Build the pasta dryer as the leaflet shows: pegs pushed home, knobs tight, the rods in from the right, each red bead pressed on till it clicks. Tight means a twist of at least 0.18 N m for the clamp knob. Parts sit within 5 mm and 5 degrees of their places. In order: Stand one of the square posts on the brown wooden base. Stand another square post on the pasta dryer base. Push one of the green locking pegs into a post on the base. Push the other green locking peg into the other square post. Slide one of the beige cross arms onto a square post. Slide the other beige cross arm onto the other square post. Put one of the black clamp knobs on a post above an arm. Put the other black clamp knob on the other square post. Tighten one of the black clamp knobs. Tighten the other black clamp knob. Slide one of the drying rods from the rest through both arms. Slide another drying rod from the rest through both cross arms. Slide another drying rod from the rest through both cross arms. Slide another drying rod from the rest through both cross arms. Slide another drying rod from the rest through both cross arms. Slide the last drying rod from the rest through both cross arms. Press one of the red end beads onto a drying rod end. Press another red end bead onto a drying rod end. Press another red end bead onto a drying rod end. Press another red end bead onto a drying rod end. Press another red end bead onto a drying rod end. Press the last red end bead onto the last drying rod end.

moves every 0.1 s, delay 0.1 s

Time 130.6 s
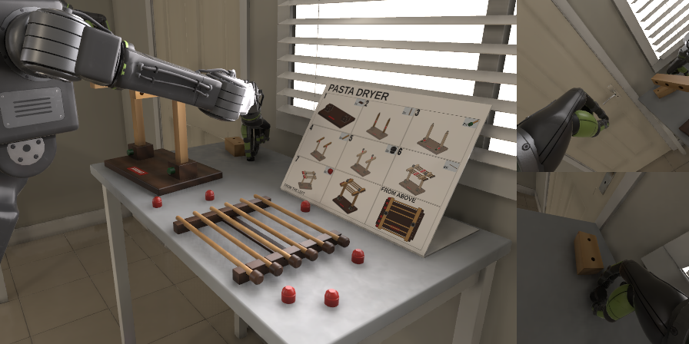C519 R493593569499600501524500597029t515524624i524568625m507568625r490540566l479539559e482535469 L380515601537591521422542454000t514455624i517447625m506455563r490457556l478458551e278506551

Rt500503499i499499499m500498499
Rt501513496i499496498m499495497r500501498l500501498
Rt502522493i499492497m499492496r500500497l501500497
Rt502522493i499490497m499490496r500500497l501501497
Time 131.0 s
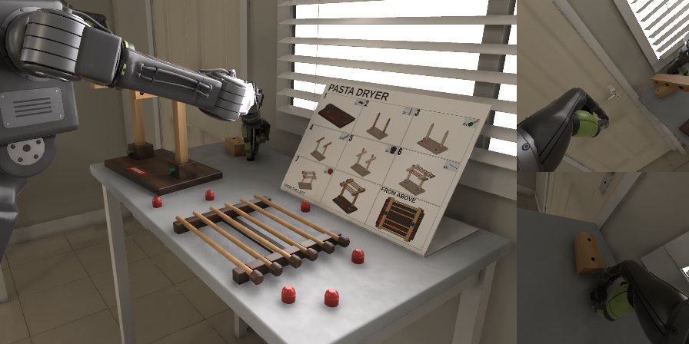C519 R493593569499600501524500597026t515525624i524567625m506567625r490540564l478539558e482535469 L380515601537591521422542454000t514455624i517447625m506455563r490457556l478458551e278506551

R500493498t501521494i498489497m500489496r500500497l501501498
R500483498t501520494i498488497r500500497l501500498
R498470499501499500500r500500497l500500498
R495461499501498500500r500500497l500500498
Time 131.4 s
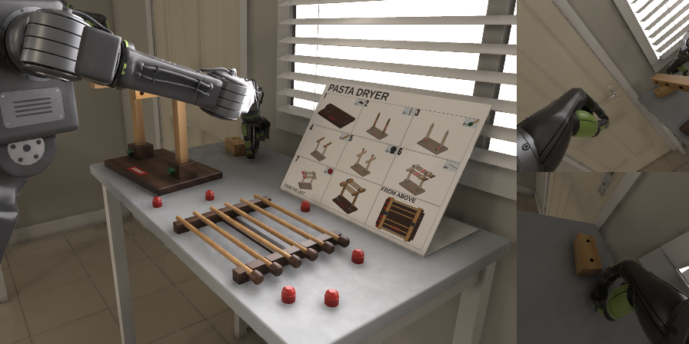C519 R493588568499600501524499597025t515526624i524567625m506567625r490540561l479540555e483532468 L381515601537591521422542454000t514455624i517447625m506455563r490457556l478458551e278506551

R487456497500495500500
R477453496500492500500r500501498l500501498
R470452496500490500500
R468453496499489500500e503479503
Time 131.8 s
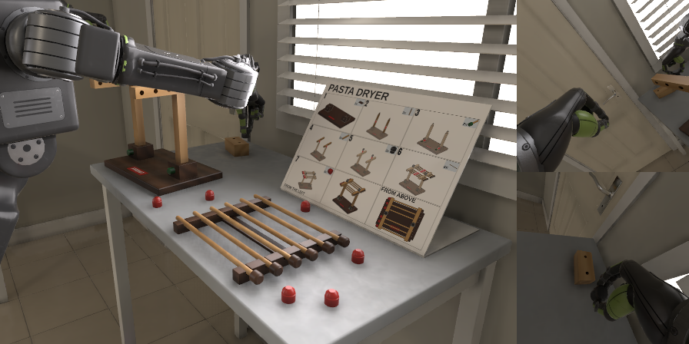C519 R486569568499600501515499599025t515526624i524567625m506566625r490541558l479541553e487525466 L380515601537591521422542455000t514455624i517447625m506455563r490457556l478458551e278506551

R468453496499488500500r500501499l500501499e502476504
R468453496500488500500
R468453496500489501500
R468453495500489501500r499501499l500500499
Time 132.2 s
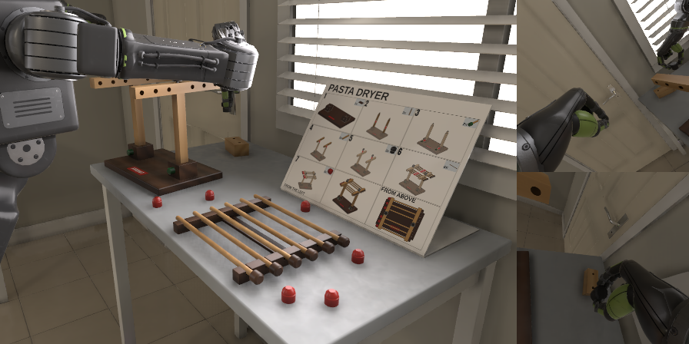C519 R472550566500600501498499600025t515526624i524567625m506566625r490542557l478542551e487515468 L380515601537591521422542454000t514455624i517447625m506455563r490457556l478458551e278506551

R466453495500488501500
R464455495500487500500
R461459495500486500500
R457465494499485500500
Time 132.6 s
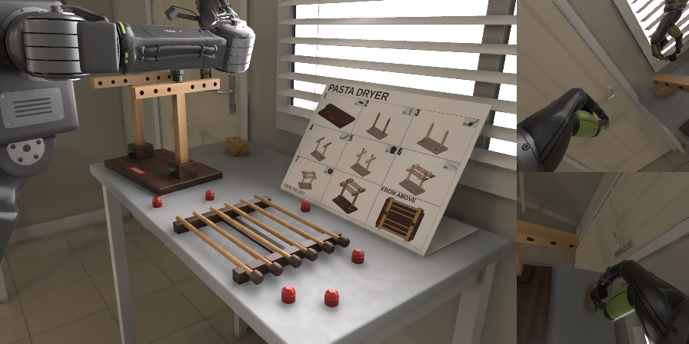C519 R457530565500600501479499598025t515526624i524567625m506566625r490542556l478542551e484507473 L380515601537591521422542454000t514455624i517447625m506455563r490457556l478458551e278506551

R452471494499484500500e486484516
R450477493500483501500e485487517
R447483493500481501500e483491518
R446488493500481500500
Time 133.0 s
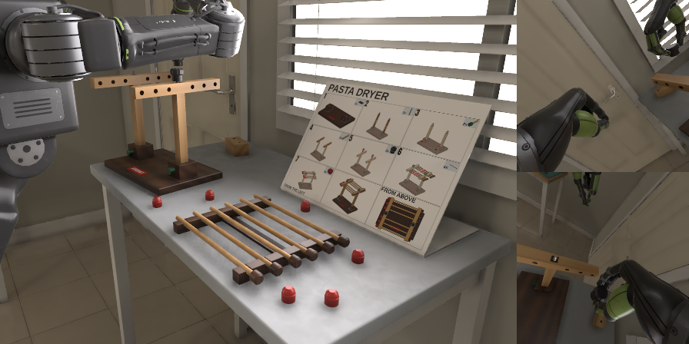C519 R436519562500600500456500590025t515526624i524567625m506566625r490542556l478542551e478501480 L380515601537591521422542454000t514455624i517447625m506455563r490457556l478458551e278507551

R447493493500481500500
R449496493500482501500
R460501494500486501500
R478510495500492500500
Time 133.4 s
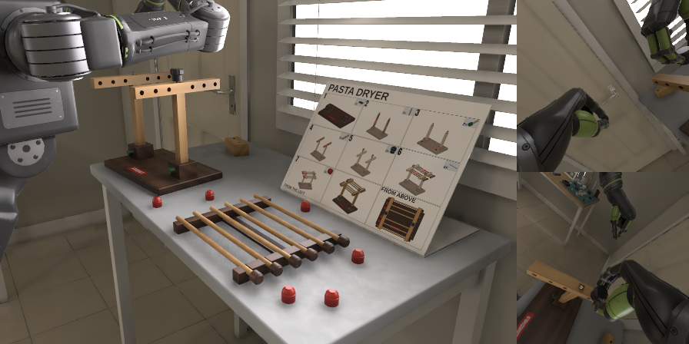C519 R413517560500600500433500574025t515526624i524567625m506566625r490542556l478542551e470501488 L380515601537591521422542454000t514455624i517447625m506455563r490457556l478458551e278506551

R492513497
R499507498
hold
hold
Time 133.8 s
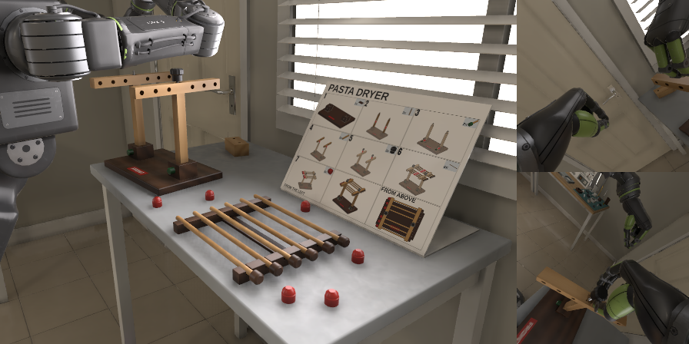C519 R409521559500600500429500571025t515526624i524567625m506566625r490542556l478542551e469503488 L381515601537591521422542454000t514455624i517447625m506455563r490457556l478458551e278506551

hold
hold
hold
hold
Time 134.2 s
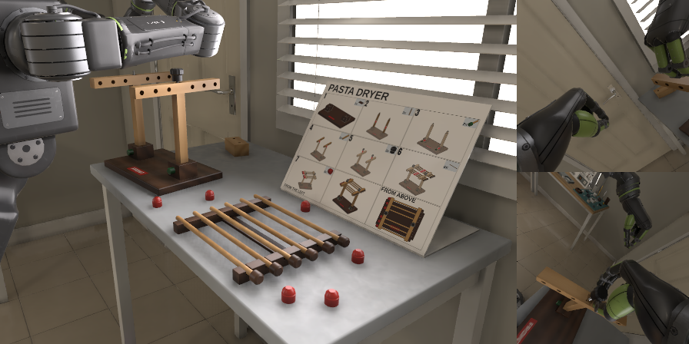C519 R409521559500600500430500571025t515526624i524567625m506566625r490542556l478542551e469503488 L380515601537591521422542454000t514455624i517447625m506455563r490457556l478458551e278506551

hold
hold
R501499497
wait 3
R501503498
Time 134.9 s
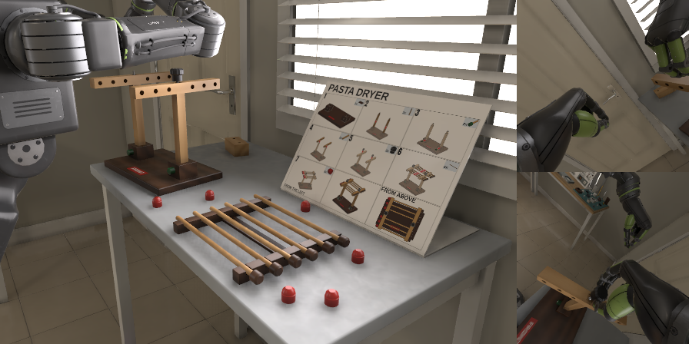C519 R409521559500600500430500571025t515526624i524567625m506566625r490542556l478542551e470503488 L380515601537591521422542454000t514455624i517447625m506455563r490457556l478458551e278506551

R502507497
R502508497
R502507497
R501506498
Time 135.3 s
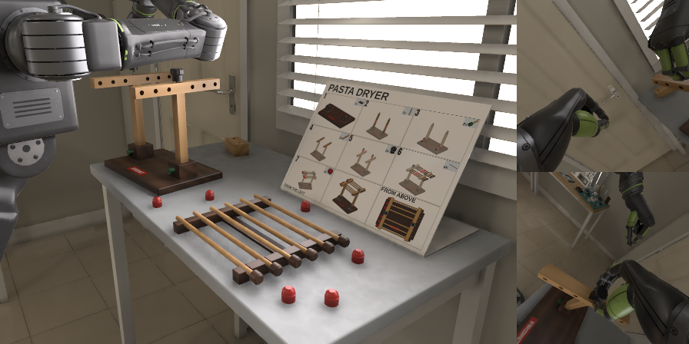C519 R410524558500600500430500571025t515526624i524567625m506566625r490542556l478542551e471506487 L380515601537591521422542454000t514455624i517447625m506455563r490457556l478458551e278506551

R500506498
hold
hold
hold
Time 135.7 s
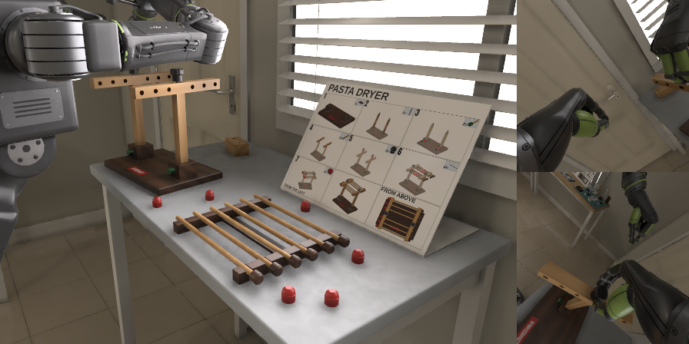C519 R410526558500600500430500571025t515526624i524566625m506566625r490542556l478542551e471507487 L380515601537591521422542454000t514455624i517447625m506455563r490457556l478458551e278506551

hold
L502497497498500499500
L505495494496500496500
L508492491493499493500
L510490489489499490500
L513487486486499487500
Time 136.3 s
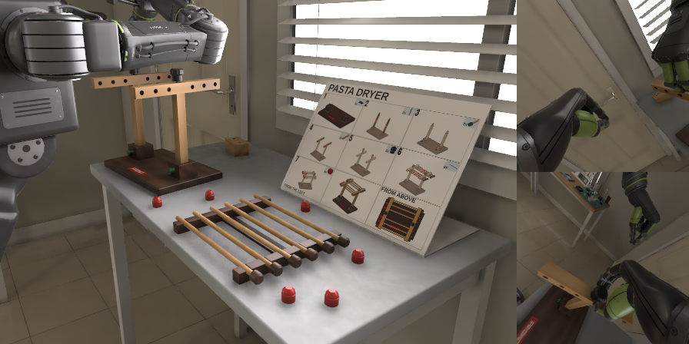C519 R410526558500600500430500571025t515526624i524566625m506566625r490542556l478542551e471507487 L383513598543589514425544450000t514455624i517447625m506455563r490457556l478458551e278507551

L515483484482499485500
L517478482478499483500
L517473481475499481500
L516470481471499479500
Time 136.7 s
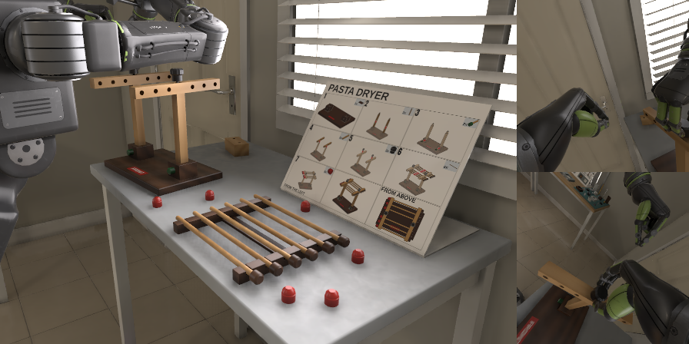C519 R410526558500600500430500571025t515526624i524566625m506566625r490542556l478542551e471507487 L391505591563577490437544436000t514455624i517447625m506455563r490457556l478458551e279507552

L516465481467499478500
L514460482463500477500
L511457484460501476500e504498503
L508453488457501476500
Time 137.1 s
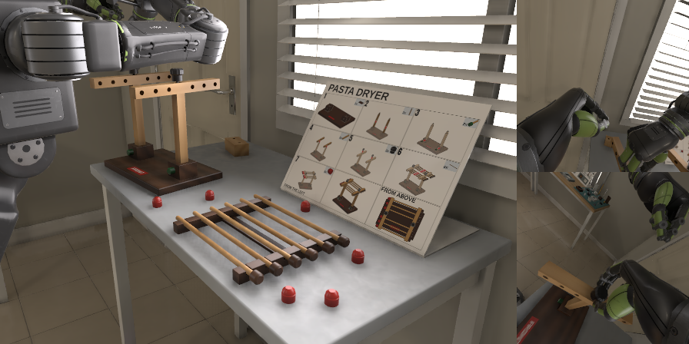C519 R410526558500600500430500571025t515526624i524566625m506566625r490542556l478542551e471507487 L398488582583538460449524417000t514455624i517447625m506455563r490457556l478458551e281507554

L505451492454503476500
L501451497450505476500
L498452503448506476500
L495454508446507477500
